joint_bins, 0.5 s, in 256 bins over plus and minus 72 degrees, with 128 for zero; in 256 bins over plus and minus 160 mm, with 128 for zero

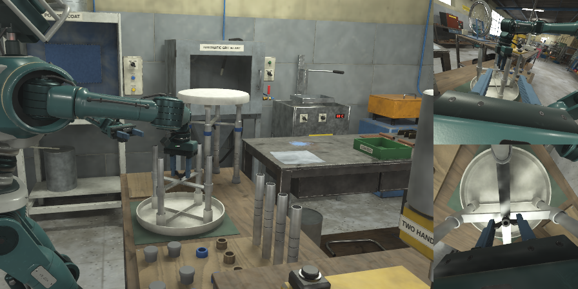R joints 83 31 -97 85 -95 79 -158, 506 -138 160, -1 0 -100, -56 83 0, 45. L joints 69 60 -102 91 12 54 -127, 458 143 250, 12 -99 0, -99 -12 0, 56. Torso joints 400. Base. Camera -176 -1268 607, 58 78 -25, 81 -59 2

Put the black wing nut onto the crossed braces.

127 128 128 128 128 127 128 81 128 128 128 128 128 128 128 129 128 128 128 128
